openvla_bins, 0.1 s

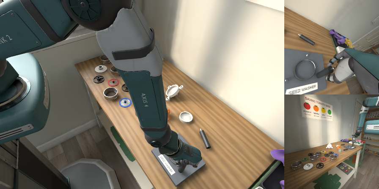R 157 251 613, -1 69 72, 99 11 -10, 12, tips 7 27 125, 23 64 126, 7 44 70. Camera 718, 0 -69 -72

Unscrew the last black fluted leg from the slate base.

128 128 128 128 128 128 34 128 130 128 128 126 128 128 128 128
